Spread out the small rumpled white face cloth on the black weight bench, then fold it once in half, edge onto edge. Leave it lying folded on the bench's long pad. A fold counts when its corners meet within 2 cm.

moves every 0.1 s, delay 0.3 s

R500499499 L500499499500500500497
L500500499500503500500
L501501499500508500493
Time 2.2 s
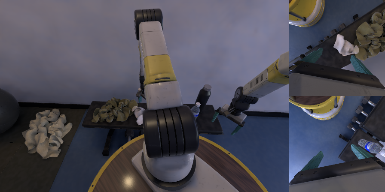C546 R620681358500600500434500575110e605536315 L504697413500600500434500575110e505545384

L502501499500512500500
L502502499499515500495
L501502499499518500500
L501502500500519500496
L502502500500518500500
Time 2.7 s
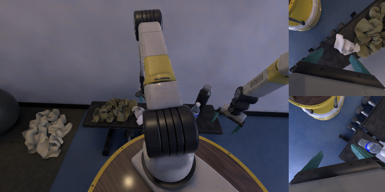C546 R620681358500600500434500575110e605536315 L505697413500600499445501583098e505546384

L502503499499518500496
L501503499499518501500
L501502499500518501496
L502502499500519500500
L502502499499518500496
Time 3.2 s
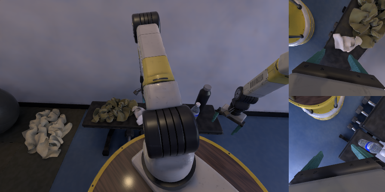C546 R620681358500600500434500575110e605536315 L506699413499600497477502597090e503548385

L502502499499518500500
L502502500500518500496
L501502500500518500500
L502502499499518500496
L501503499499518500500
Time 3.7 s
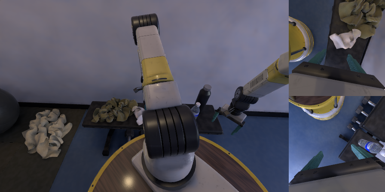C546 R620681358500600500434500575110e605536315 L507701413498600497513504599078e503550386

L501503499500519500495
L502503499500519500500
L502503499499518500494
L502504500499518501500
L502506500500518501493
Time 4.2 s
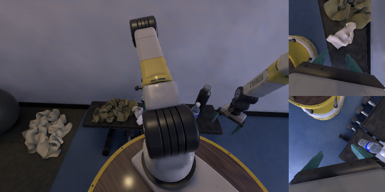C546 R620681358500600500434500575110e605536315 L508703413497600497547505588069e501552386

L502507499500518500500
L501508499499518500500
L502512500499518500500
L503518500500518500500
L502528500500515500500
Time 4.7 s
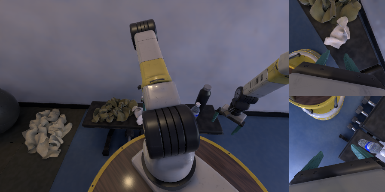C546 R620681358500600500434500575110e605536315 L508707413495600497575506566056e501555387

L502541499500509500500
L502543499
L502536499
L501522500501500500500
L500508500
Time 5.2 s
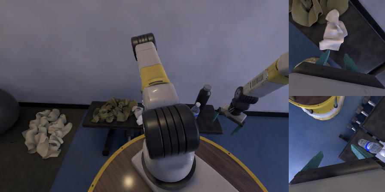C546 R620681358500600500434500575110e605536315 L510723414494600496589507545056e502569389

hold
L500498499
hold
L500505500
L499516500
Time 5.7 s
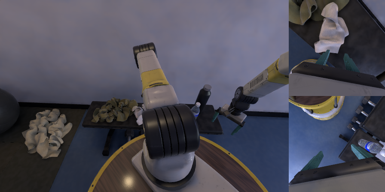C546 R620681358500600500434500575110e605536315 L510731414494600497589507545056e503580390

L499521499
L500520500
L500513500
L499505499
hold
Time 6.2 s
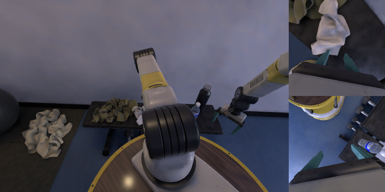C546 R620681358500600500434500575110e605536315 L510738414494600497589507545056e503586390

hold
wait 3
L500498499
hold
L500499499
hold
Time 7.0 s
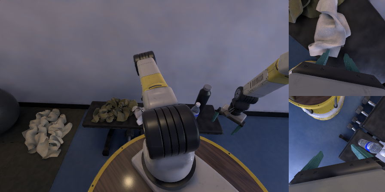C546 R620681358500600500434500575110e605536315 L510741414494600497589507545056e503590389

hold
L500500499
L500501499
L500501499
L500502499
hold
L500501499500500500460
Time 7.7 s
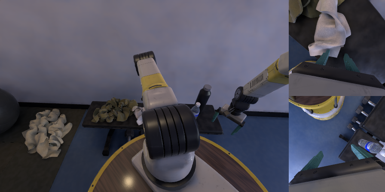C546 R620681358500600500434500575110e605536315 L510741414494600497589507545056e503590389

L500502499500500500460
L500501499500500500460
hold
hold
L501501498500501499460
hold
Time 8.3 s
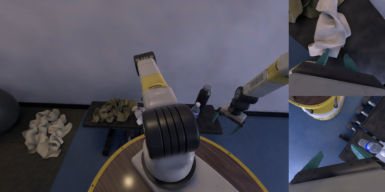C546 R620681358500600500434500575110e605536315 L510741414493600497589508545056e503590389

L501502498500500499500
hold
hold
hold
hold
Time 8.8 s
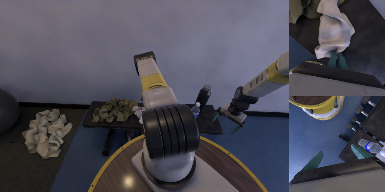C546 R620681358500600500434500575110e605536315 L509741414493600497589508545005e503590389

R499499500501499500500 L500500499500499499500
R497499500501499500497 L500497500500498499500
R496499501502498500500 L498493501501497499500
R495499502502497500494 L496489502501495500500
R494498502503497499500 L496485503500494500500
R492498503504496499496 L495482504500493500500
R491498504504495500500 L494479505501491500500
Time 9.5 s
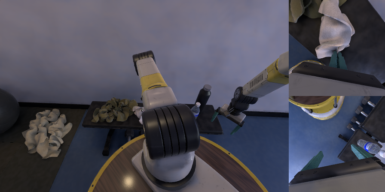C546 R619681358500600501432499574108e605536315 L509740415494600497588507547004e502589389

R489498505504495500496 L494477505500490499500
R488498506505495499500 L492474506500489499500
R486498506506494499495 L491472507501488499500
R487498506506493500500 L492471507501487500500
R488497506506493500495 L492471507500487500500
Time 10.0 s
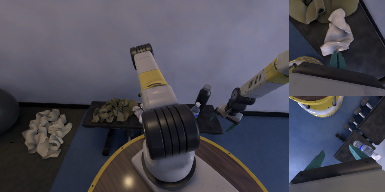C546 R614680361500600508427495568096e604534315 L506730417495600497580506560004e499580389

R488497506506493499500 L491471507500487499500
R486497507506493499496 L491471507501487499500
R486498507505493500500 L492472507501487500500
R487498506505494500495 L491472507500487500500
R487498506506494499500 L491471507500488499500
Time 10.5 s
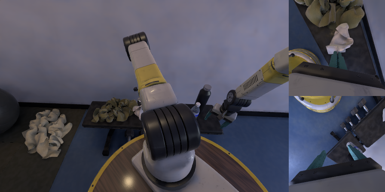C546 R607679365500598519419489557086e601532315 L501715422496600497563505577004e493567387

R486497506506493499495 L492471507501488499500
R487497506506493499500 L492472507501487499500
R487497506506493500496 L491472507500487500500
R487497506506493500500 L491471507500487500500
R487498506506494499495 L492471507501487499500
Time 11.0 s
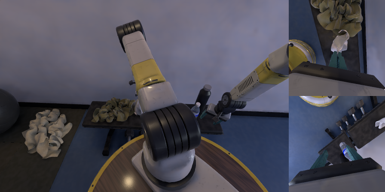C546 R600678369498596529412485545072e599532315 L497699426498600498543503590004e489555384

R486497506506494499500 L491471507501487499500
R486497507506493500495 L491471507501487500500
R487497506506493500500 L492471507500488500500
R486498506506493499497 L493473506500488499500
R486498506506493499500 L495475505501487499500
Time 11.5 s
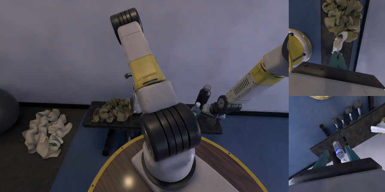C546 R592677373496592539407482531063e596531316 L492684431500600499519501598004e486544380

R486498506506493500497 L496476504501486500500
R486499507506494500500 L498478503500486500500
R486500507506494499500 L500480502500485500500
R485501506506493499500 L503483501500485500500
R486501505506493499500 L505484500500485500500
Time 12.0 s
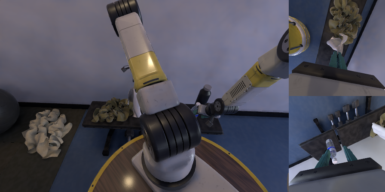C546 R585676377490587548403480516052e595533317 L489670434500600500495500600004e486535376

R486501506506493499500 L507486499500484500500
R486502506506493500497 L508488498500483500500
R485502506506493500500 L510490497500482500500
R485502507506493499500 L511490496500482500500
R484503507506492499500 L511490496500483500500
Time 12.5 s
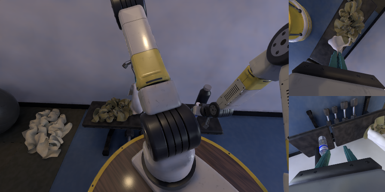C546 R577677382485582555402481502052e592536320 L491661435500600500466500594004e490529374

R485503506506493500500e495512506 L512492496500482499500
R486503506507493500500e495512506 L513492496500482500500
R485503506507493499500e496513506 L513492496500482500500
R485503506506493499500e497513506 L513493496500482500500
R485503506506493499500 L513494496500482500500
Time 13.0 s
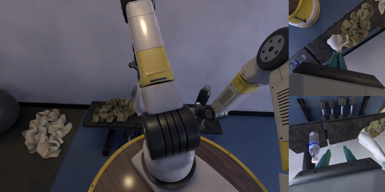C546 R569679386478576562402483486049e590542323 L497656434501600500436500577004e497524372

R486504506506493500500 L514494496500482500500
R485505505506493500500 L514494496500482500500
R486504506506493499500 L515495496500482500500
R485504505506493499500 L514496495499482500500
R486504505506493500500 L514496495499482500500
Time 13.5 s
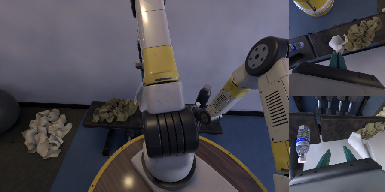C546 R561681390470569566405487471049e588549326 L504653432501600500414500551004e505521371

R486505505506493500500 L516497495500482500500
R487505505506494499500 L516497495500482500500
R486505505506494499500 L515497495500483500500
R487505504505494500500 L514498495500484499500
R489504503504495500500 L513499496500485500500
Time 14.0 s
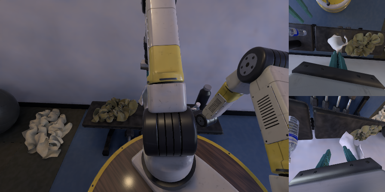C546 R553684393462561569410492457049e587557328 L512651430500600500402500518004e513518370

R491503503504496499500 L512499496500487500500
R491503503504496499500 L511499496500489500500
R492502502503496500500 L508498497500491500500
R494502501502497500500 L506498498500492500500
R496501501502498500500 L505499498500494500500
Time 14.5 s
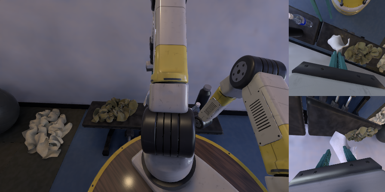C546 R546687396455556570415497448049e585564330 L520651429501600500401501489004e520517369

R497500501 L504499498501496500500
R498500500501499500500 L502499498
L500499499500499500500
L500499499
hold
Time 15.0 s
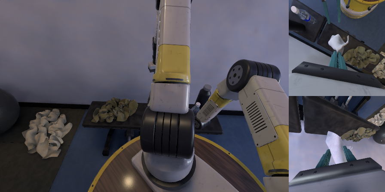C546 R543689398452553570417500444049e584567331 L524651428501600500403501476004e523517369

hold
R500499498
hold
hold
hold
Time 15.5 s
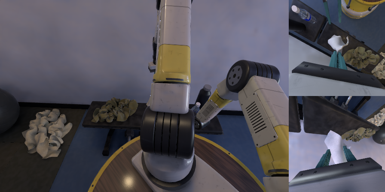C546 R543689398452553570418500443049e584567331 L524651428501600500403500475004e523517369

hold
hold
hold
hold
hold
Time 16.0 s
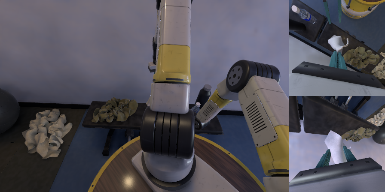C546 R543689398452553570418500443049e584567331 L524651428501600500403501475004e523517369

hold
hold
hold
hold
hold
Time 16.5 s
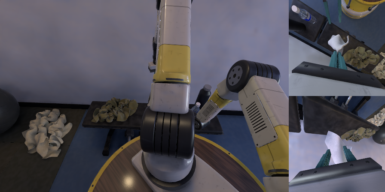C546 R543689398452553570418500443049e584567331 L524651428501600500403501475004e523517369

hold
hold
hold
hold
hold
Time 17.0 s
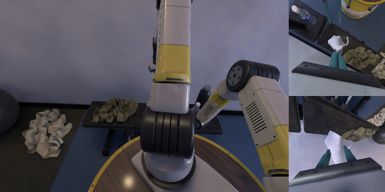C546 R543689398452553570418500443049e584567331 L524651428501600500403501475004e523517369

hold
hold
hold
hold
hold
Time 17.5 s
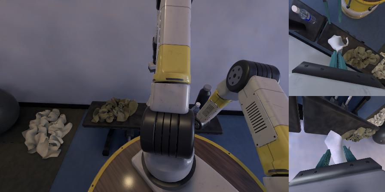C546 R543689398452553570418500443049e584567331 L524651428501600500403501475004e523517369

hold
hold
hold
hold
hold
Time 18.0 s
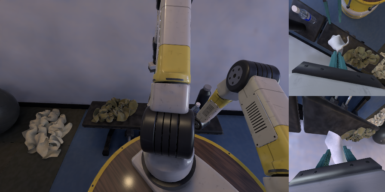C546 R543689398452553570418500443049e584567331 L524651428501600500403501475004e523517369

hold
hold
hold
hold
hold
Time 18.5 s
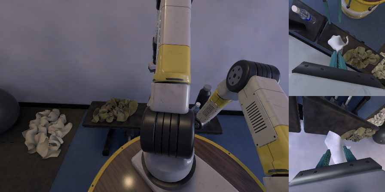C546 R543689398452553570418500443049e584567331 L524651428501600500403501475004e523517369

hold
hold
hold
hold
hold
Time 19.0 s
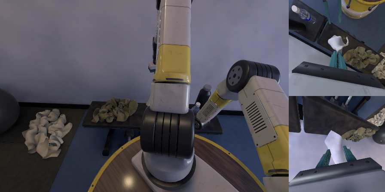C546 R543689398452553570418500443049e584567331 L524651428501600500403501475004e523517369

hold
hold
hold
hold
hold
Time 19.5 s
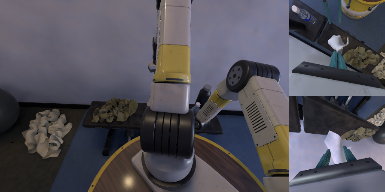C546 R543689398452553570418500443049e584567331 L524651428501600500403501475004e523517369

hold
hold
hold
hold
hold
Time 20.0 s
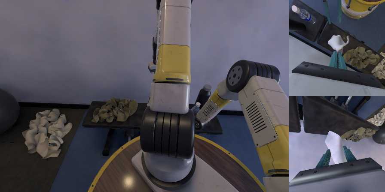C546 R543689398452553570418500443049e584567331 L524651428501600500403501475004e523517369

hold
hold
hold
hold
hold
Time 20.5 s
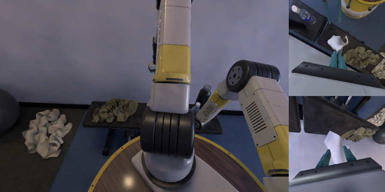C546 R543689398452553570418500443049e584567331 L524651428501600500403501475004e523517369

hold
hold
hold
hold
hold
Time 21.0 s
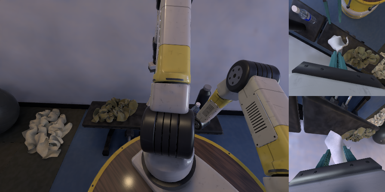C546 R543689398452553570418500443049e584567331 L524651428501600500403501475004e523517369

hold
hold
hold
hold
hold
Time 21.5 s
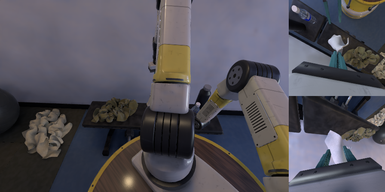C546 R543689398452553570418500443049e584567331 L524651428501600500403501475004e523517369

hold
hold
hold
hold
hold
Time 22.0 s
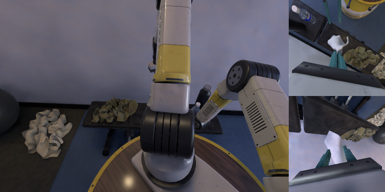C546 R543689398452553570418500443049e584567331 L524651428501600500403501475004e523517369

hold
hold
hold
hold
hold
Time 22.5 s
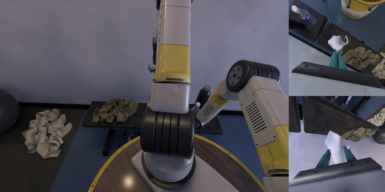C546 R543689398452553570418500443049e584567331 L524651428501600500403501475004e523517369

hold
hold
hold
hold
hold
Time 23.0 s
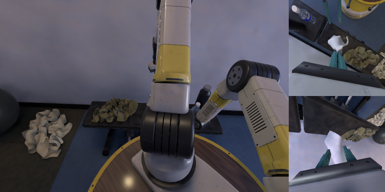C546 R543689398452553570418500443049e584567331 L524651428501600500403501475004e523517369

hold
hold
hold
hold
hold
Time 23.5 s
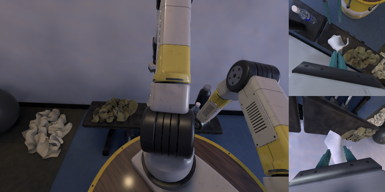C546 R543689398452553570418500443049e584567331 L524651428501600500403501475004e523517369

hold
hold
hold
hold
hold
